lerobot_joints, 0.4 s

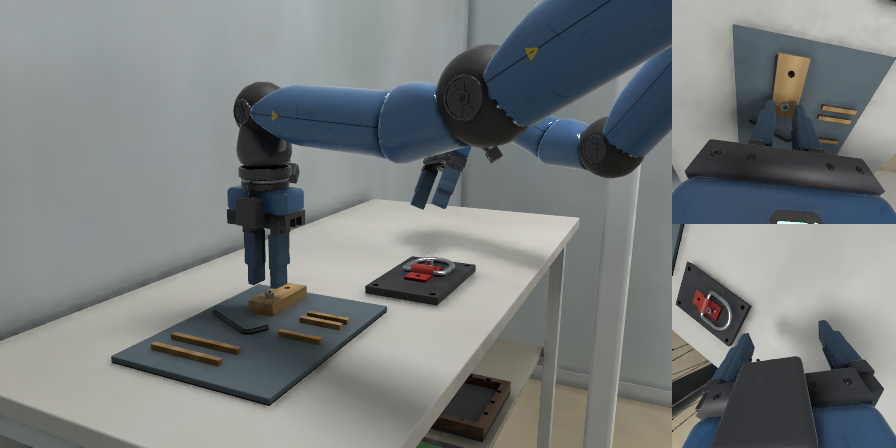R joints 30 32 79 29 -110 -58, 585 -392 934, 21 42 -89, 63 -75 -20, 94. L joints -16 51 42 0 -93 102, 680 47 898, 0 0 -100, -100 6 0, 26. Torso joints 681. Camera 240 760 1159, 42 -88 -22, -91 -43 0
{"right_j1.pos": 30.4, "right_j2.pos": 31.5, "right_j3.pos": 78.9, "right_j4.pos": 29.4, "right_j5.pos": -109.9, "right_j6.pos": -57.6, "right_grip.pos": 100, "left_j1.pos": -15.8, "left_j2.pos": 50.7, "left_j3.pos": 42.0, "left_j4.pos": -0.2, "left_j5.pos": -92.7, "left_j6.pos": 102.2, "left_grip.pos": 28, "t1.pos": 681.3}

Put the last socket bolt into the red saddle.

{"right_j1.pos": 30.4, "right_j2.pos": 31.6, "right_j3.pos": 78.9, "right_j4.pos": 29.4, "right_j5.pos": -109.9, "right_j6.pos": -57.6, "right_grip.pos": 100, "left_j1.pos": -15.9, "left_j2.pos": 50.6, "left_j3.pos": 40.9, "left_j4.pos": -0.2, "left_j5.pos": -91.5, "left_j6.pos": 102.3, "left_grip.pos": 31, "t1.pos": 681.3}
